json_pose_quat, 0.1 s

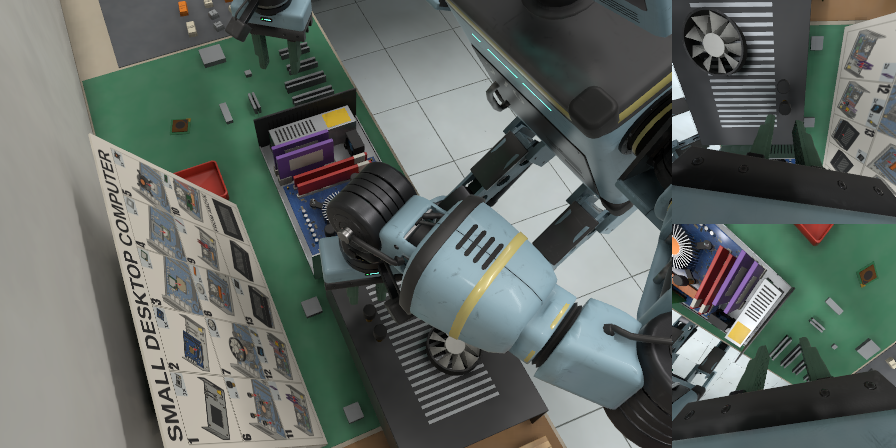R 401 -278 956, -1 0 -100, 70 -71 -1, 43. L 488 138 936, 0 0 -100, 93 -38 0, 26. Base. Camera 668 400 1641, -24 -45 -86, -87 50 -2
{"right": {"position": [0.401, -0.278, 0.956], "rotation": [0.003, -0.925, -0.380, 0.002], "gripper": 0.043}, "left": {"position": [0.488, 0.138, 0.936], "rotation": [0.002, 0.829, 0.559, 0.000], "gripper": 0.026}, "base": [0.000, 0.000, 0.000]}

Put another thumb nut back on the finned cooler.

{"left": {"position": [0.492, 0.154, 0.940], "rotation": [0.001, 0.761, 0.649, -0.001]}}
